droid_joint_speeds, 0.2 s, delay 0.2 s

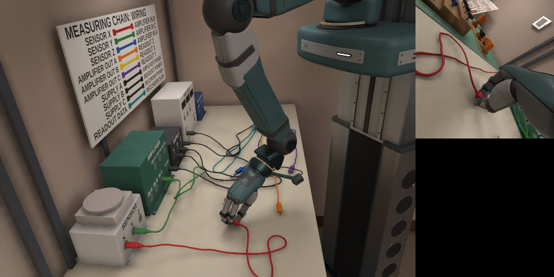R joints -9 89 120 -81 -14, 417 62 19, 29 -10 -95, 91 33 24, 9, tips 17 35 125, 20 59 126, 7 59 125. Torso joints 848. Base. Camera 659 647 567, -28 -85 -44, -93 35 -9

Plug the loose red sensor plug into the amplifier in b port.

[-0.01, -0.76, 0.50, 0.66, -0.12, 0.63, -0.012, -0.059, -0.005, 0.008, 0.036, -0.001, 0.000, 0.039, 0.000, 0.000, 0.000, 0.000, 0.00]
